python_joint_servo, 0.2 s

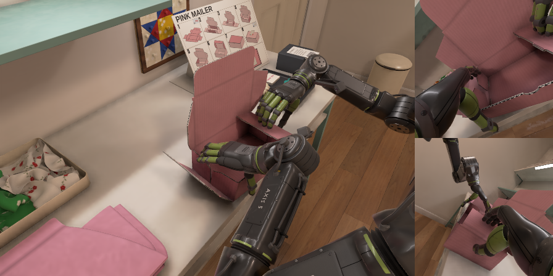R joints 23 32 -16 99 103 -76 -63, 428 -103 87, 4 58 -81, 4 81 58, 63, tips 15 8 124, 21 86 125, 4 86 126, -12 86 122, -28 89 109. L joints 37 35 -63 132 0 -96 70, 427 104 57, 27 1 -96, -96 -3 -27, 96, tips 12 23 116, 21 -117 117, 4 -119 117, -12 -119 115, -29 -115 94. Torso joints 341. Base. Camera 135 528 596, 50 -58 -64, -76 -65 0
right.servo_j([0.396, 0.557, -0.275, 1.723, 1.799, -1.330, -1.100])
right.gripper.move(0.063)
right.move_thumb(0.015, 0.008, 0.124)
right.move_index(0.021, 0.086, 0.125)
right.move_middle(0.004, 0.086, 0.126)
right.move_ring(-0.012, 0.086, 0.122)
right.move_little(-0.028, 0.089, 0.109)
left.servo_j([0.651, 0.612, -1.106, 2.310, 0.004, -1.675, 1.214])
left.gripper.move(0.096)
left.move_thumb(0.012, 0.023, 0.116)
left.move_index(0.021, -0.117, 0.117)
left.move_middle(0.004, -0.119, 0.117)
left.move_ring(-0.012, -0.119, 0.115)
left.move_little(-0.029, -0.115, 0.094)
torso.move(0.341)
base.move(0.000, 0.000, 0.000)

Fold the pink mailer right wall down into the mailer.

right.servo_j([0.397, 0.557, -0.277, 1.723, 1.797, -1.330, -1.100])
left.servo_j([0.650, 0.612, -1.104, 2.306, 0.014, -1.674, 1.213])
left.move_thumb(0.015, 0.025, 0.116)
left.move_index(0.021, -0.117, 0.116)
left.move_middle(0.004, -0.118, 0.118)
